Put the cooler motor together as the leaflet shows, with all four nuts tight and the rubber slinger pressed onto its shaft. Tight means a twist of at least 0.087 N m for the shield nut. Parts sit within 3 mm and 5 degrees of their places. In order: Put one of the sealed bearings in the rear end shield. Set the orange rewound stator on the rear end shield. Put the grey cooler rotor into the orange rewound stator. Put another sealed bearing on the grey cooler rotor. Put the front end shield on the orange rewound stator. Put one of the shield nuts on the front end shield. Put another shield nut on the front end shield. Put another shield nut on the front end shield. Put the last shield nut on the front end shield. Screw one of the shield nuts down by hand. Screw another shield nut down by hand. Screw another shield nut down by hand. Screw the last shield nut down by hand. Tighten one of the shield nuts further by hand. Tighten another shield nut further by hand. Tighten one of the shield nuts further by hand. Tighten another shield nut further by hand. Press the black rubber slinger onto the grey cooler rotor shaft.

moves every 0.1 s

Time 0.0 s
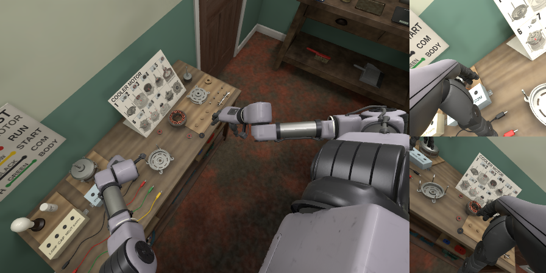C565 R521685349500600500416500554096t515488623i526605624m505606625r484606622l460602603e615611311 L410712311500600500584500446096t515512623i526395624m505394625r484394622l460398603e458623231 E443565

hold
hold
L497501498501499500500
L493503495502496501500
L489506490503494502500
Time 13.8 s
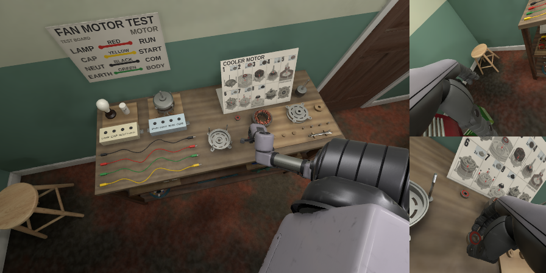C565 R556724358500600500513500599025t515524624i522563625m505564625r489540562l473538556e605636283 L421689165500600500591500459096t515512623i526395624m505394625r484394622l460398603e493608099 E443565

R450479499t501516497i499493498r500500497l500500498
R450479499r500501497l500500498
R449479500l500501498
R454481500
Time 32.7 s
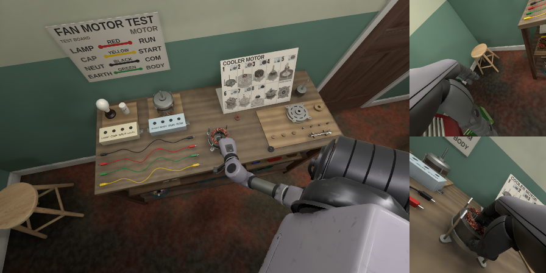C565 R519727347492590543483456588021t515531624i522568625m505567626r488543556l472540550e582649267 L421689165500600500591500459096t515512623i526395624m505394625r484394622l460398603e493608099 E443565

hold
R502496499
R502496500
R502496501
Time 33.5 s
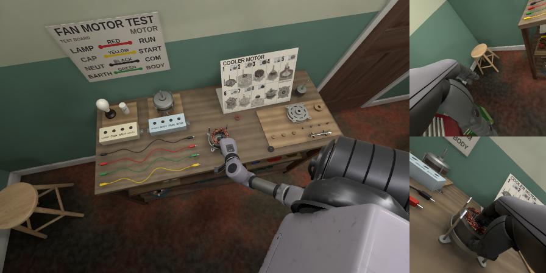C565 R520727347492590543483456588021t515531624i522568625m505567626r488543556l472540550e583649267 L421689165500600500591500459096t515512623i526395624m505394625r484394622l460398603e493608099 E443565

hold
R499495500
hold
hold
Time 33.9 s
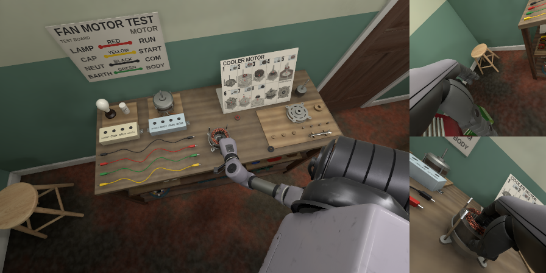C565 R520727347492590543483456588021t515531624i522568625m505567626r488543556l472540550e583649267 L421689165500600500591500459096t515512623i526395624m505394625r484394622l460398603e493608099 E443565

R500499502500500500500t505532487i499482495m500480490
R500497502t502511497i500494499m500493497
R500495501t500499500i500501500m500501500
R500495500502500500500
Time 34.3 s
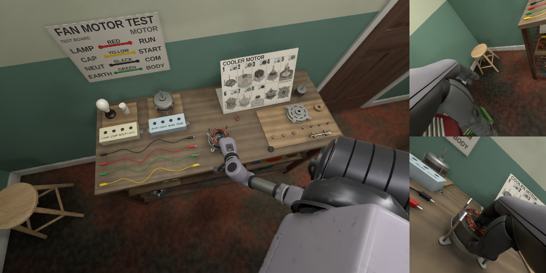C565 R519726347492590543483457589025t515527625i522568625m505567626r488543556l472540550e583649267 L421689165500600500591500459096t515512623i526395624m505394625r484394622l460398603e493608099 E443565

R500494499i500502500m500502500
R501494500t500502499i500502500m500502500
R501486500t500499499i500504500m500504500
R501477500t500493500i501506500m500506500r500499503l500499503
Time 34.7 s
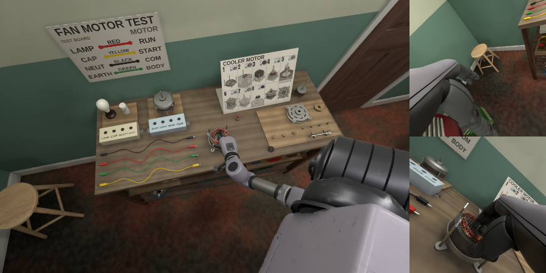C565 R519721347492590543483456588029t515527624i523571625m505570626r488543556l472540550e585648265 L421689165500600500591500459096t515512623i526395624m505394625r484394622l460398603e493608099 E443565

R501472500t500489500i501509500m500508500r500499505l501498505
R501474500t500491500m500505499r500499505l501497506
R500484500i500503500r500499505l500499505
Ri500499500r500499504l500500504
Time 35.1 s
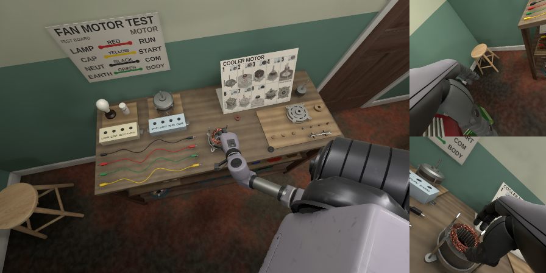C565 R520712347492590543483456588045t515517624i523579625m505576625r489541563l473538557e589646263 L421689165500600500591500459096t515512623i526395624m505394625r484394622l460398603e493608099 E443565

Ri500498500r500498504
Rt500500501i500498500
R500499500
Ri500499500
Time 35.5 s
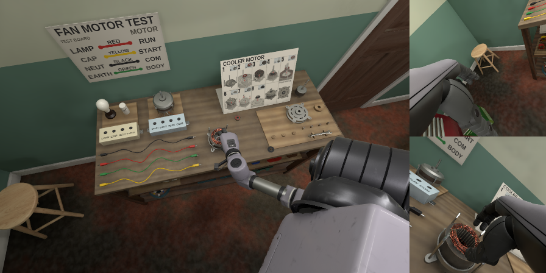C565 R520712347492590543483456588045t515517625i523577626m505577625r489540566l473538559e589646263 L421689165500600500591500459096t515512623i526395624m505394625r484394622l460398603e493608099 E443565

R501500489
R503500471
R503500467
R502500482
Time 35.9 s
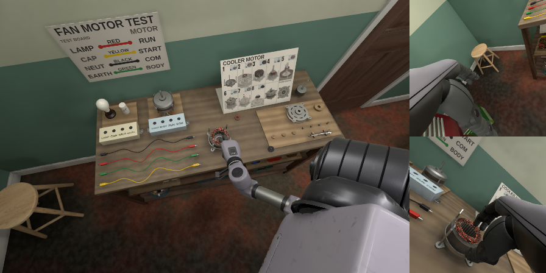C565 R521712337492590543483456588044t515517625i523576626m505577625r489540566l473538559e590645255 L421689165500600500591500459096t515512623i526395624m505394625r484394622l460398603e493608099 E443565

hold
hold
hold
hold
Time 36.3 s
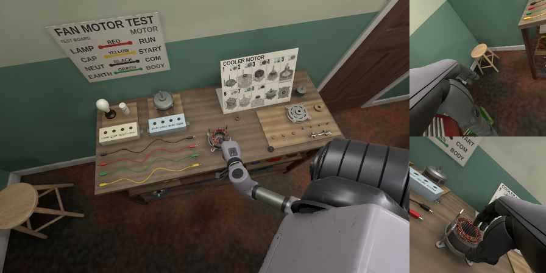C565 R521712337492590543483456588044t515517625i523576626m505577625r489540566l473538559e590645254 L421689165500600500591500459096t515512623i526395624m505394625r484394622l460398603e493608099 E443565

R500500500
R500501499
hold
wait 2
R500500500 B498497500
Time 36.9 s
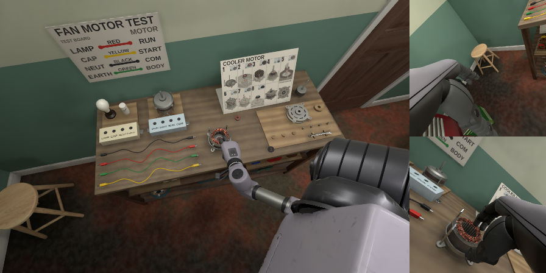C565 R521712337492590543483456588044t515517625i523576626m505577625r489540566l473538559e590645254 L421689165500600500591500459096t515512623i526395624m505394625r484394622l460398603e493608099 E443565

B493489500
B486477500
B479465500
B473455501
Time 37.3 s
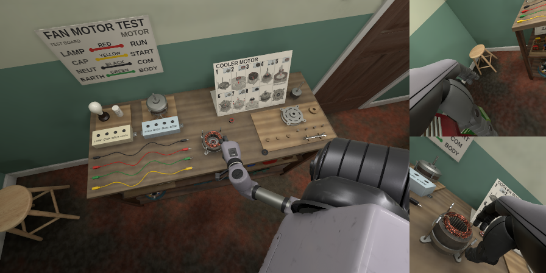C565 R523709333492590543484456588044t515517625i523576626m505577625r489540566l473538559e592642251 L422686163500600500591500458096t515512623i526395624m505394625r484394622l460398603e494605096 E443565

B470450501
B468448501
B469449500
B472453500
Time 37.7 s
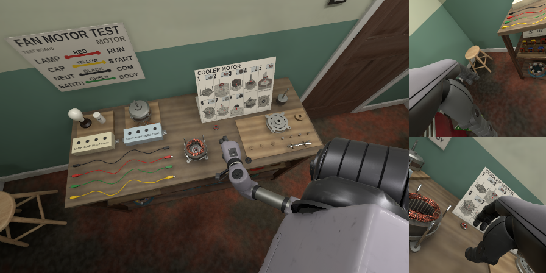C565 R524712334492590543483456588044t515517625i523576626m505577625r489540566l473538559e590645250 L424689163500600500591500458096t515512623i526395624m505394625r484394622l460398603e493608095 E443565

B477461500
B483472501
B490485501
hold
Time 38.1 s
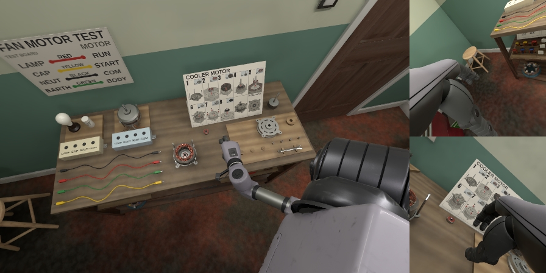C565 R524712334493590543484456588044t515517625i523576626m505577625r489540566l473538559e592645251 L423689164500600500591500458096t515512623i526395624m505394625r484394622l460398603e494608096 E443565

hold
hold
hold
hold
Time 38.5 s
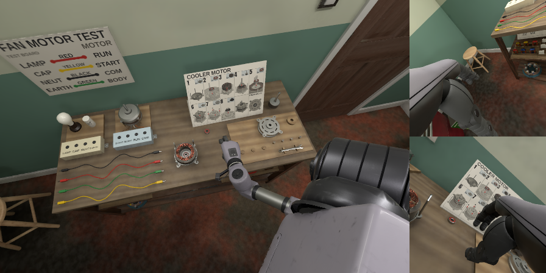C565 R524712334492590543484456588044t515517625i523576626m505577625r489540566l473538559e592645251 L423689164500600500591500458096t515512623i526395624m505394625r484394622l460398603e494608097 E443565

hold
R506498507498504500500t500502500i500498500m500499500
R515496516496509499500t500506500i500495500m500496500
R524494526494512499500i499495500m500495500
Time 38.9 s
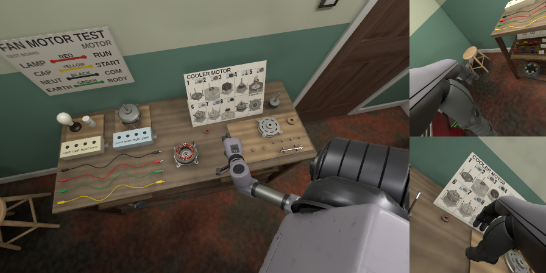C565 R528711338496592540491460591038t515520625i523573626m505574625r489540566l473538559e593645252 L423689164500600500591500458096t515512623i526395624m505394625r484394622l460398603e494608097 E443565

R532492533493513500500t500505500i500496500
R538490538494513500500t500504499
R540490539495512499500t501512497i500494499m500495499r500501498l500500499
R539490538495512499500t500501500i500499500m500501500r500500501l500500501
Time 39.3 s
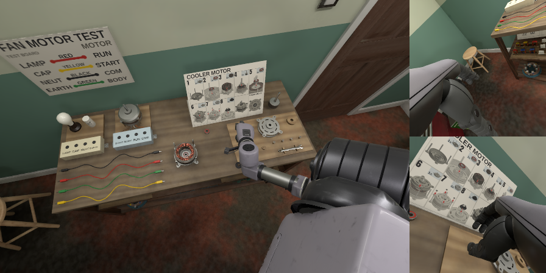C565 R544707354502595532508468594024t515529623i522568625m505569625r489540565l473538559e601642266 L423689164500600500591500458096t515512623i526395624m505394625r484394622l460398603e494608096 E443565

R538491537495512500500t500497500m500499500r500500501
R539491538495511500500
R539491539495511500500
R539491539495511501500
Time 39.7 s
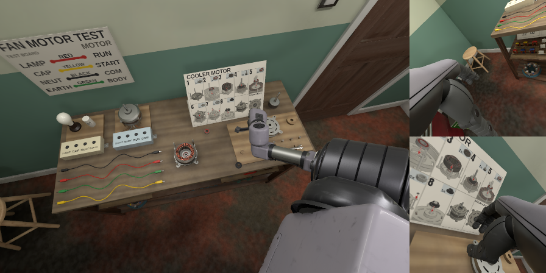C565 R559704368505597524522475594031t515524624i522569625m505570625r489540566l473538560e610633285 L423689164500600500591500458096t515512623i526395624m505394625r484394622l460398603e494608096 E443565

R538491539495511501500
R539491539495511501500
R538492539495511501500
R537493538495511501500
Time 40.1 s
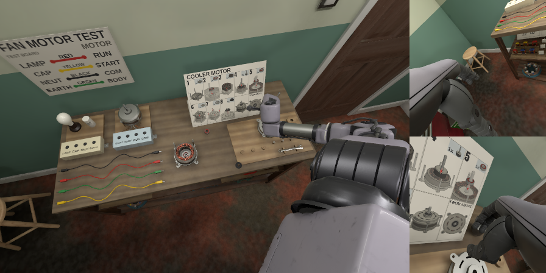C565 R575701384506599516537483591031t515524624i522569625m505570625r489540566l473538560e616618303 L423689164500600500591500458096t515512623i526395624m505394625r484394622l460398603e494608096 E443565

R537493538495511502500
R538493539495512502500
R539494539495512502500
R539496538495513503500
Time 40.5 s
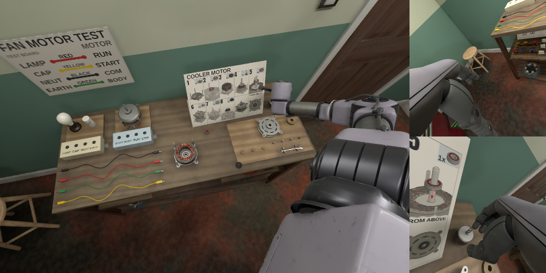C565 R594698402504600506555493583031t515524624i522569625m505570625r489540566l473538560e614609316 L423689164500600500591500458096t515512623i526395624m505394625r484394622l460398603e494608096 E443565

R538498537496513503500
R529502529496512503500
R517506516497510503500
R508506506498505501500
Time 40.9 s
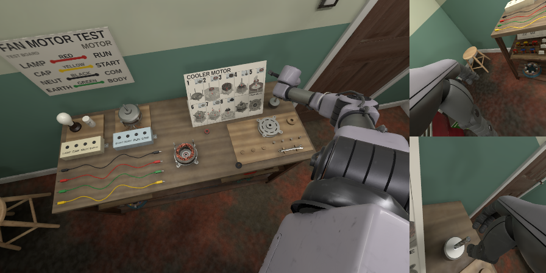C565 R604699412499600500568501573031t515524624i522570625m505570625r489540566l473538560e605613321 L423689164500600500591500458096t515512623i526395624m505394625r484394622l460398603e494608096 E443565

R502503501
R500501500
hold
hold
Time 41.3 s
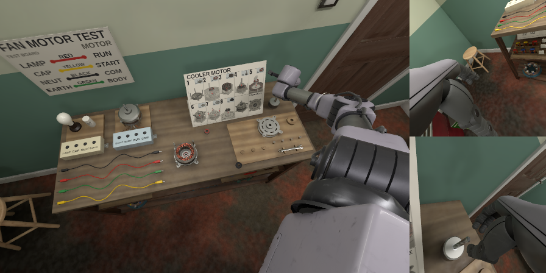C565 R604700412500600500568500574031t515524624i522569625m505570625r489540566l473538560e604615321 L423689164500600500591500458096t515512623i526395624m505394625r484394622l460398603e494608097 E443565

R498504501501501500500
R496508502501501501500
R496515501
R499519500
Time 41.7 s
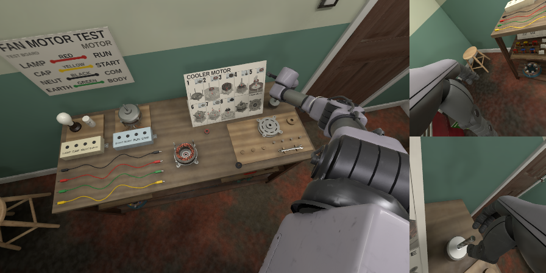C565 R603704413499600500568501573031t515524624i522569625m505570625r489540566l473538560e600619321 L423689164500600500591500458096t515512623i526395624m505394625r484394622l460398603e494608097 E443565

R499520499
R499516500
R500511500
R500506500
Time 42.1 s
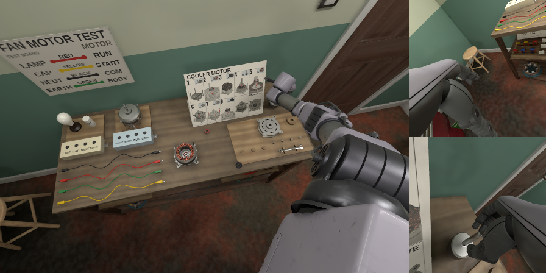C565 R603710413499600500568501573031t515524624i522569625m505570625r489540566l473538560e592625320 L423689164500600500591500458096t515512623i526395624m505394625r484394622l460398603e494608097 E443565

hold
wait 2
Ri500498500m500499501
Rt500504501i499495500m500496501
Rm500495500
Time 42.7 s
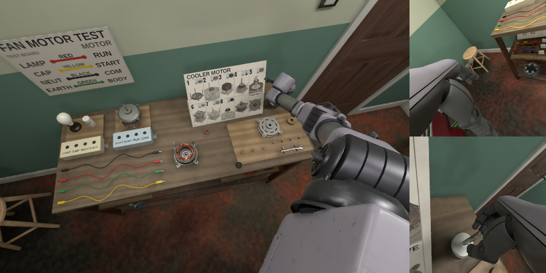C565 R603710413499600501568500573029t515524624i522568626m505569626r489540566l473538560e591625320 L423689164500600500591500458096t515512623i526395624m505394625r484394622l460398603e494608097 E443565

Ri499494500m500494500
Rt500505500i499494500m500494500
Rt500506500i499494500m500495500
Rt500506500i499494500m500494500
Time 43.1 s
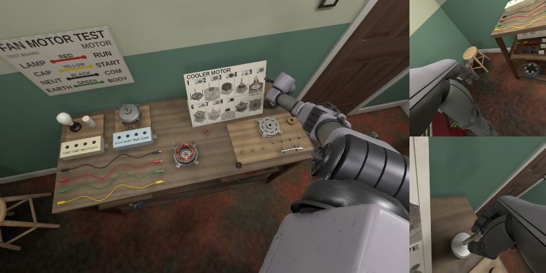C565 R603710413499600501568500573015t515530625i522560626m505561626r489540566l473538560e591625320 L423689164500600500591500458096t515512623i526395624m505394625r484394622l460398603e494608097 E443565

Rt500506500i499494500m500494500
Rt500506500i499494500m500494500
Rt500506499i499494499m500494499
Rt501509497i500495498m500496498l500500499
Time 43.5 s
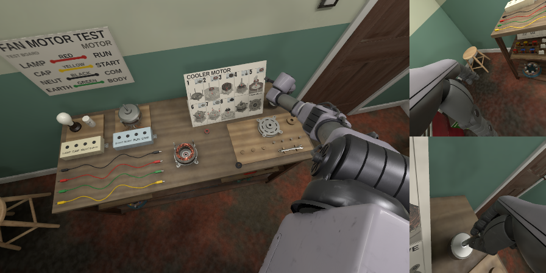C565 R603710413499600501568500573005t515535625i521554626m505555626r489540566l473538560e591625320 L423689164500600500591500458096t515512623i526395624m505394625r484394622l460398603e494608097 E443565

Rt503526489i499487494m500488493r500500497l500500498
Rt506539478i498480490m500481488l500500497
Rt506542474i498478488m500479486r500500497
Rt506541475i498478489m500478486r500500497l500500498
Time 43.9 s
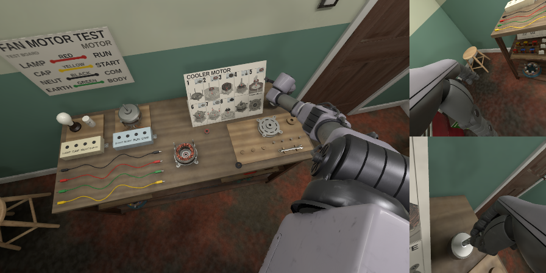C565 R603711413499600501568500573000t514540623i521550624m505557626r489540563l473538557e591625320 L423689164500600500591500458096t515512623i526395624m505394625r484394622l460398603e494608097 E443565

Rm500476485r500500497l500500498
Rt507536479m500473484r500500497l500500498
Rt508537478i499488493m500472483r500500497l500500498
Rt508532483i499491495m500475486l500501498
